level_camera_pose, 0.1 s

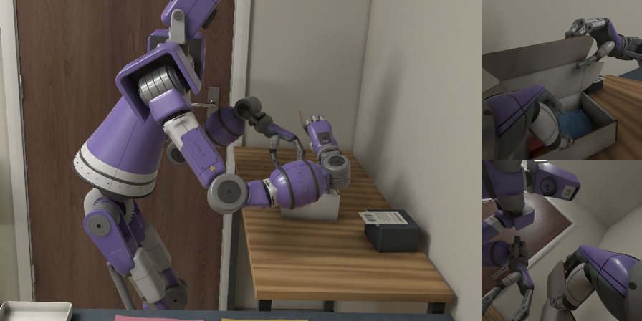R 235 507 1675, -2 34 94, -23 -92 33, 42, tips 15 18 125, 21 75 125, 4 75 125, -12 76 121. L 181 627 1757, 16 89 -42, -97 21 8, 42, tips 15 -18 124, 21 -75 125, 4 -75 126, -13 -76 122. Base. Camera 748, 2 33 94, 100 -6 0
R559627669498534594477408533042t500500500i500500500m500500500r500500500 L545657689516589458403521508042t500500500i500500500m500500500r500500500 B500500500

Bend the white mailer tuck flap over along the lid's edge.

R559627669498534594477408533041t499501499i500498500 L546659685510592462401511500042
